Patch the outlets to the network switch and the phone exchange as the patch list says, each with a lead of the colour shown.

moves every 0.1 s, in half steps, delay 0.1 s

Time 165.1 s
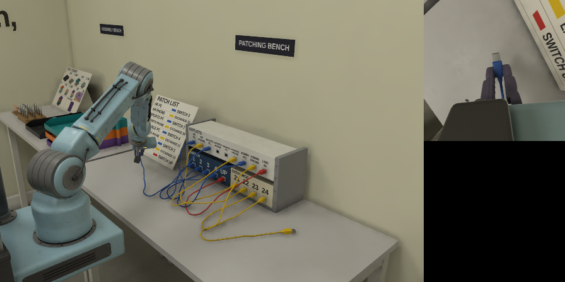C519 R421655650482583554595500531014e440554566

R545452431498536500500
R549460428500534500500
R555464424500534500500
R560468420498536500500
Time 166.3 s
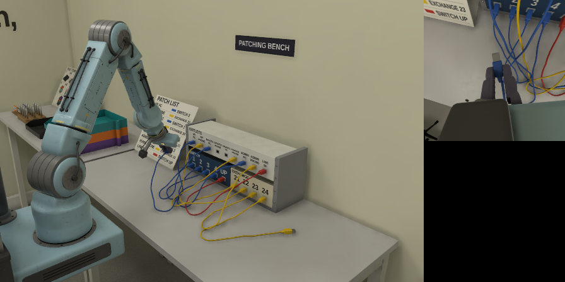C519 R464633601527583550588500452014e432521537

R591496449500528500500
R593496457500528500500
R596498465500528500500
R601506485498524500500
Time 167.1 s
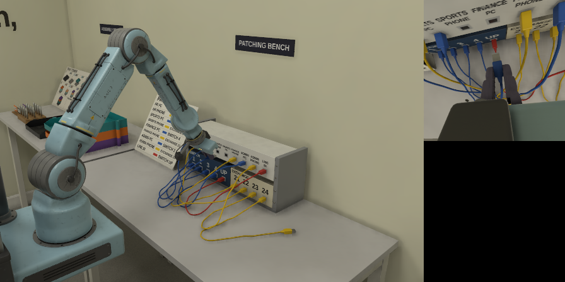C519 R505635593541583537566500425014e447530540

R526512526
R511506513
hold
hold
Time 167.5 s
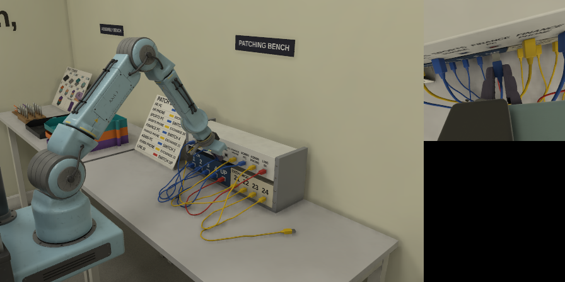C519 R510638597542583537566500425014e449533543

hold
R502494504
R504490506
R506494506
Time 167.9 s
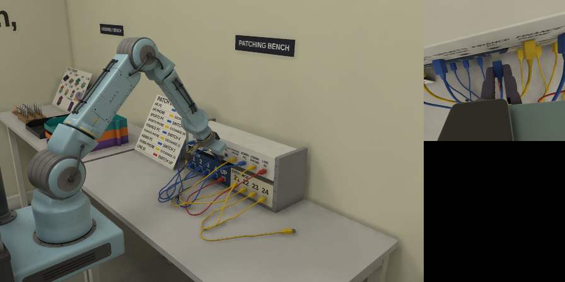C519 R510637598542583537566500425014e449533543

R506498506
R509500507
R511498509
R513500511
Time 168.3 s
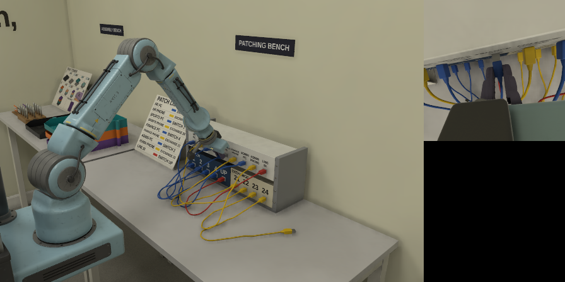C519 R512636599542583537566500425014e449534544

R517498515
R517498515
R515498513
R511496509
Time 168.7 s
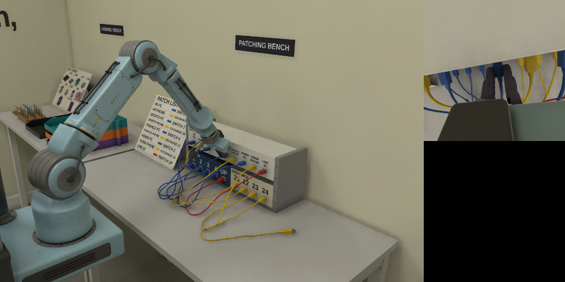C519 R514636601541584536565500424014e450536545

R509496509
R504496506
R498496502
R496496500
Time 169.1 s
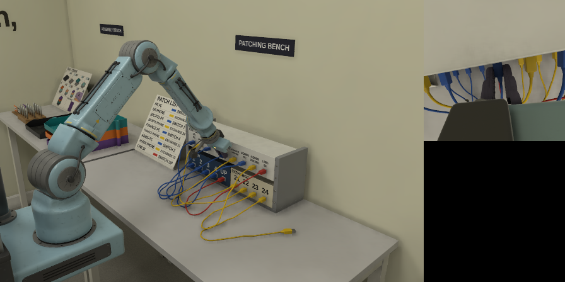C519 R514636601542583536566500424014e450535545

hold
hold
R496496500502500500514
R496496500502500500508
hold
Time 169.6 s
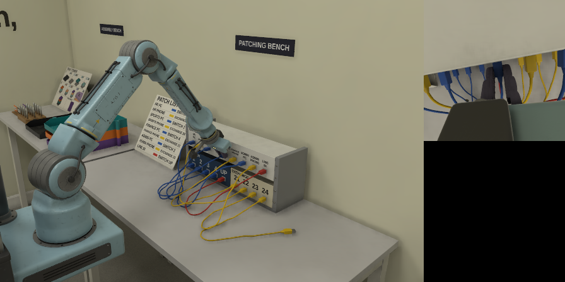C519 R513636601542583537566500424019e450535544

hold
R498500500
R496498500
R494484496
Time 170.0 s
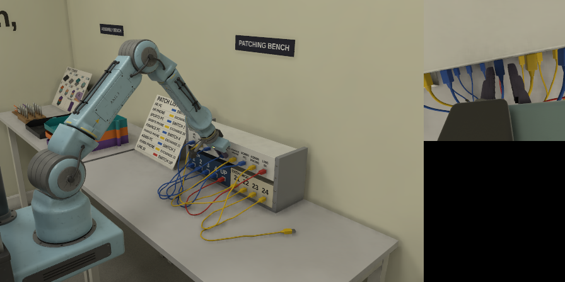C519 R513636601542583537566500425022e449535544

R491460485500502500500
R506452466500508500500
R530466444500516500500
R551486426498518500500
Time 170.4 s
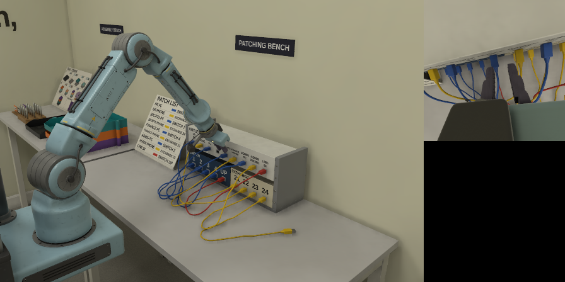C519 R515628594545583534561500420022e446529539

R560500418500518500500
R562508413500518500500
R562510407500520500500
R558508408500518500500
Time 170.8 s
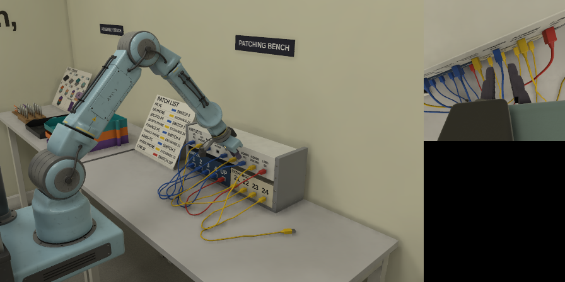C519 R528628574549583527549500413022e454528531

R558508410500518500500
R560508410500518500500
R558506410500518500500
R562504407500520500500
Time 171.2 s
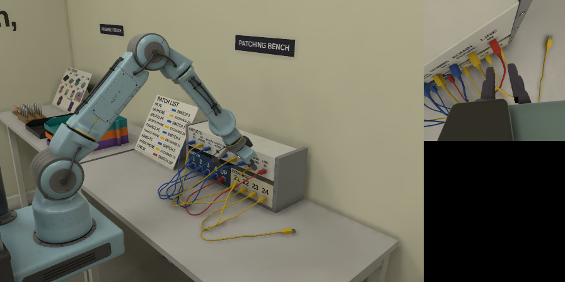C519 R541630554552583521536500407022e462529522

R566506409500518500500
R568510407500518500500
R564514409500520500500
R551532428500516500500
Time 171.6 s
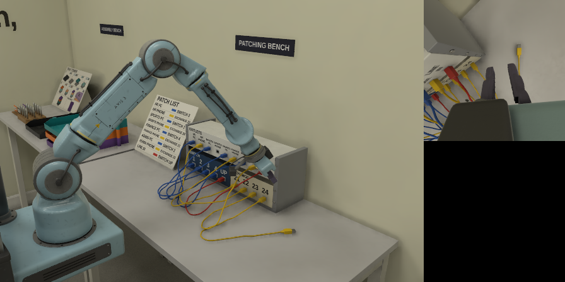C519 R556632534554583513522501402022e470533514

R538566445500514500500
R522592466500510500500
R507602483500508500500
R501598490
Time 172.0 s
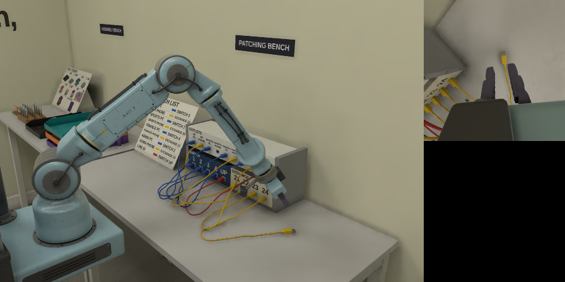C519 R561647526555583509515501401022e479542512

R501576492500504500500
R500548494
R498522500
hold
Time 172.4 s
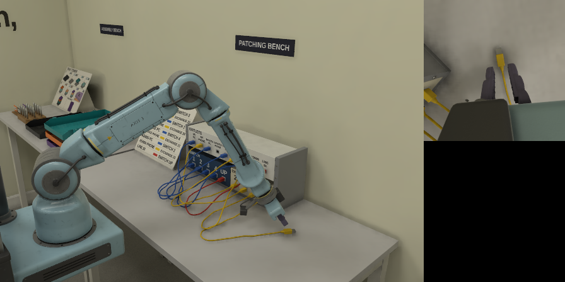C519 R561662524555583507512501401022e486553513

hold
hold
R508520499498500498500
R516538501
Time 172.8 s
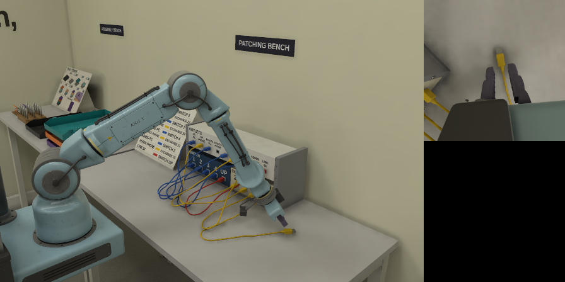C519 R562664524556583507512500401022e487555513

R516542501
R510528499
R504516500
hold
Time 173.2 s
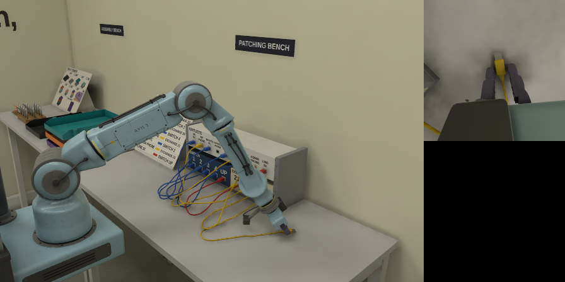C519 R564670525556583507512500401022e490561514

hold
R498500500500500500486
hold
hold
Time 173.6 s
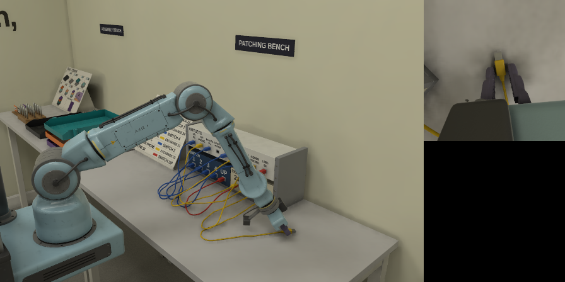C519 R564670525556583507512500401015e490561514

hold
hold
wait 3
R500496500
R498470498
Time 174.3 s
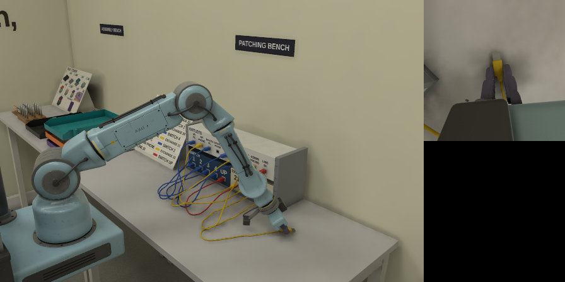C519 R564670525556583507512500401014e490561514

R488440497500498500500
R462424501500492500500
R436426505500486500500
R422428510500482500500
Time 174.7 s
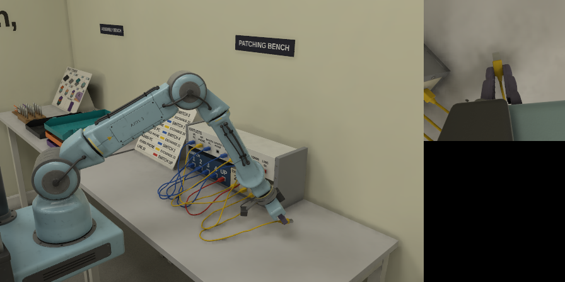C519 R558657525556583509517500401014e482546510

R417432516500480502500
R416442526500480502500
R414452538500480500500
R413458550500480500500
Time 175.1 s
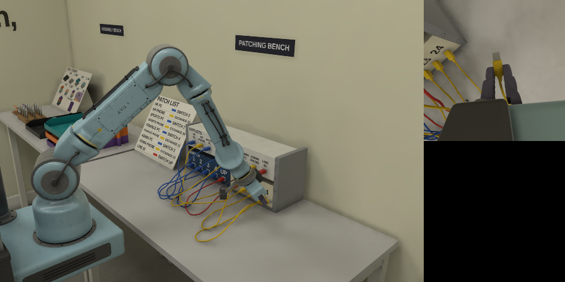C519 R540643529554583517530500405014e470531507

R414462558500480500500
R416470562500482502500
R418476564500482502500
R425480570500482500500
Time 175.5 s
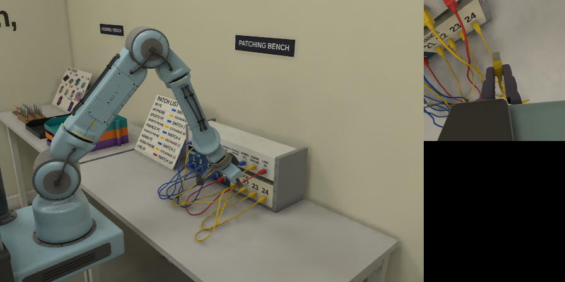C519 R523636540551583524543500409014e460523510

R433482579500482500500
R440484588500486500500
R444486592500488500500
R447490598500488500500
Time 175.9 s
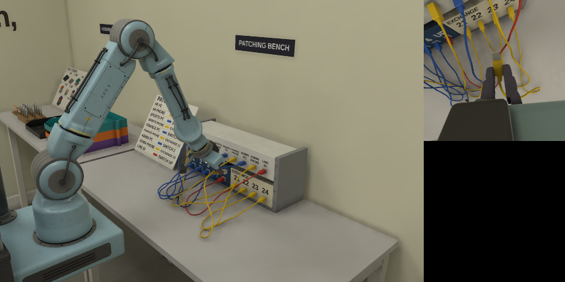C519 R506632560547583530555500416014e447519522

R453496598500490500500
R455498601500490500500
R457500601500490500500
R473502602500490500500
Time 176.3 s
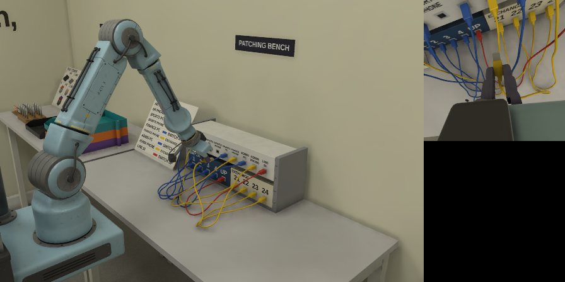C519 R496631582545583534561500421014e437522536

R495508603500492500500
R524518585500494500500
R543524563
R543522541
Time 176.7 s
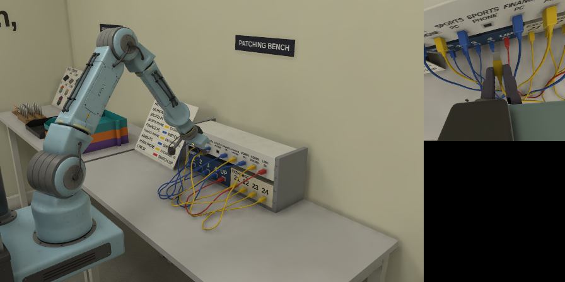C519 R497633602542583536566499425014e437531548

R530516526
R515506511
hold
hold
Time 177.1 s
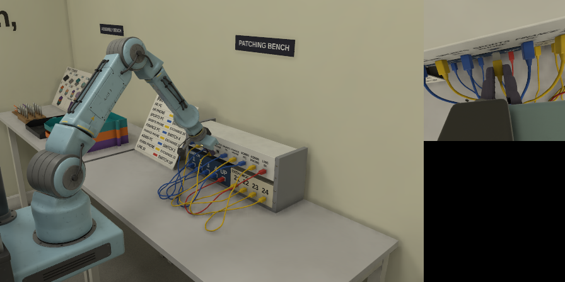C519 R502636607543583536566499425014e439534551

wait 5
R498500502
R500500504
R504502506
R511502507
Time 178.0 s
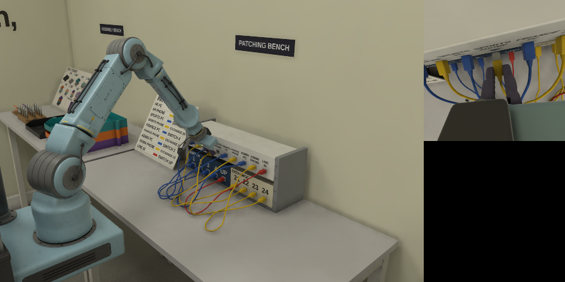C519 R502636608543583536566499425014e439535551

R515500511
R517498515
R519502517
R515502513
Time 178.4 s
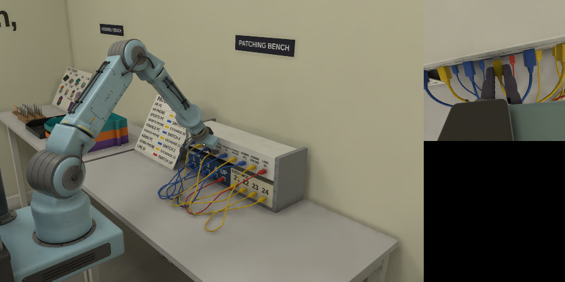C519 R505636610542583536566499425014e440537553

hold
hold
R502502502
R496502496
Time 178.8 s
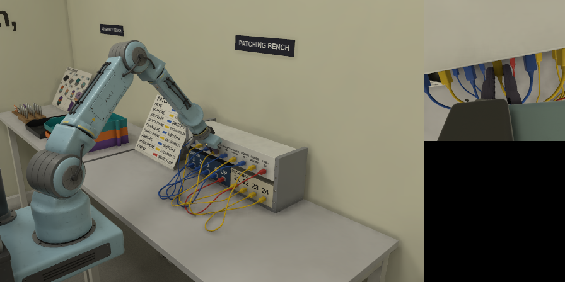C519 R505636610542583536566499424014e440537553

hold
R496500496
hold
hold
R496500496500500502515
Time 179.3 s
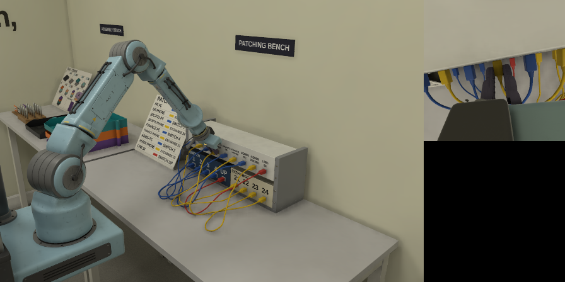C519 R505636610543582537566499425014e441537552

R496500496500500502508
R498500496
hold
R498498500
